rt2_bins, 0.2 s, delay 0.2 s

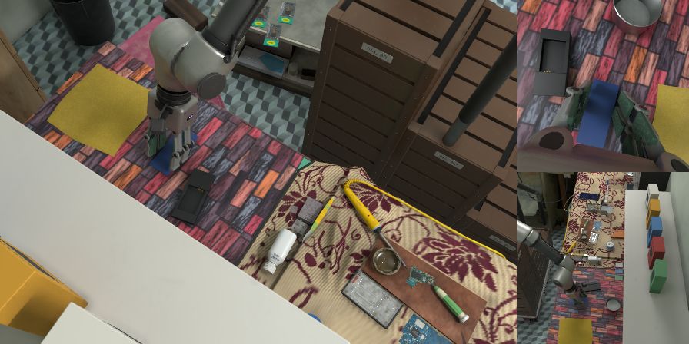R 498 668 18, -1 37 -93, 100 1 0, 46. Camera 95 956 911, 23 -36 -91, -83 -55 1

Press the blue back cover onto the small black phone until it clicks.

0 119 152 137 129 129 145 171
